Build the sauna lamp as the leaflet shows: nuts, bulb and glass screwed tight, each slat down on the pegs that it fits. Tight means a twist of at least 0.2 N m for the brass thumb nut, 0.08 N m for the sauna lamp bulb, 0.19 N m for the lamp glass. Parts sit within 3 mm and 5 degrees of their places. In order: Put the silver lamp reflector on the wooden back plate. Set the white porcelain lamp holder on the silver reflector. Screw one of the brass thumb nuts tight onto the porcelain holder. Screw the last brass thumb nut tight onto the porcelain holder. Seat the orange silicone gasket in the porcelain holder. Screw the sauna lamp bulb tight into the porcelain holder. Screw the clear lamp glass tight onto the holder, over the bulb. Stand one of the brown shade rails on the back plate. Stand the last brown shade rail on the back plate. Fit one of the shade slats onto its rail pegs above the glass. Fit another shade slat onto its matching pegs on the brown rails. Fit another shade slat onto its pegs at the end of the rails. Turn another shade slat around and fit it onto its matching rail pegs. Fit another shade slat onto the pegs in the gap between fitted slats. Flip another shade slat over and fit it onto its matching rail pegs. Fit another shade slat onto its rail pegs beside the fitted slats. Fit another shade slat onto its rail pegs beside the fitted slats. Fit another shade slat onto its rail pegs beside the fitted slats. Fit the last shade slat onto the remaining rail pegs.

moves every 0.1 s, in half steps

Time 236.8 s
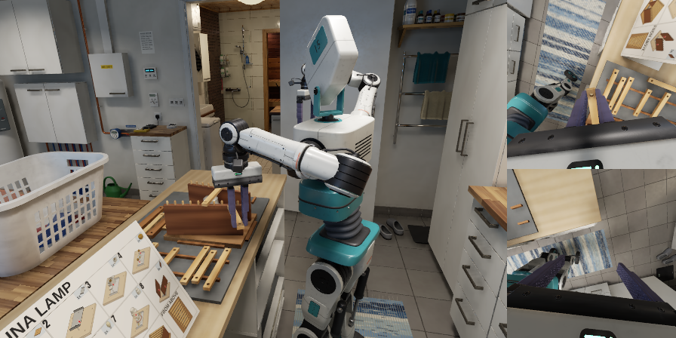C519 R563581660500600500560500580128e634532647 L483609455500600500403500475020e547560419

hold
hold
L500488503
L499476508
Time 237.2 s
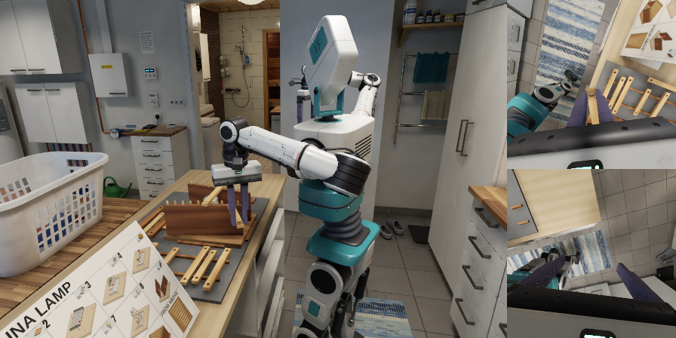C519 R563580660500600500560500580128e635532647 L483607455500600500403500475020e546559419

L495478529500508500500
L489486554500514500500
L485494578500520500500
L480498594500524500500
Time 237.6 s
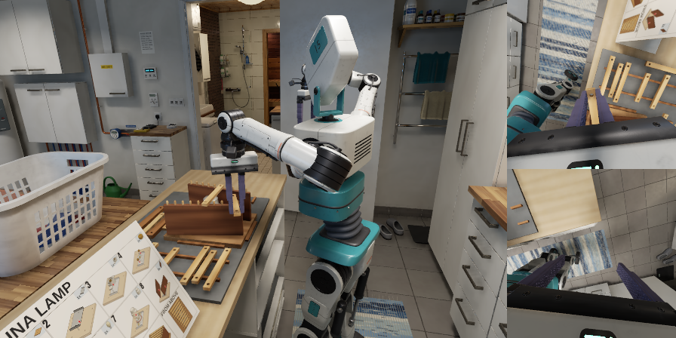C519 R563581660500600500560500580128e635532647 L481604469500600499401500487020e535556418

L479500603500526500500e397462515
L480500604503526500500e389468524
L482500598503524500500e380496528
L482500588503522500500
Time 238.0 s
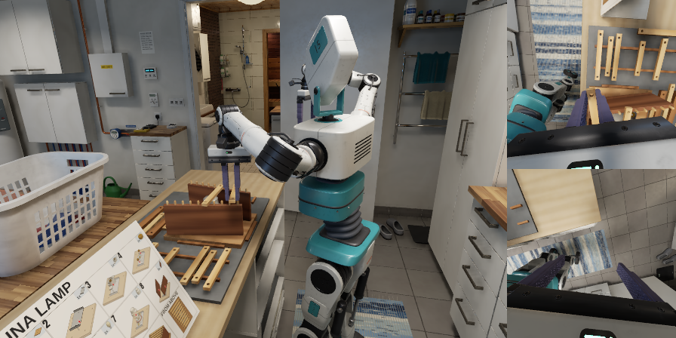C519 R563581660500600500560500580128e635532647 L476604491500600498400500506020e509551423

L484500576503520500500
L488500563503516500500e418514539
L491502553502512499500e462470532
L491502550502512499500e490434533
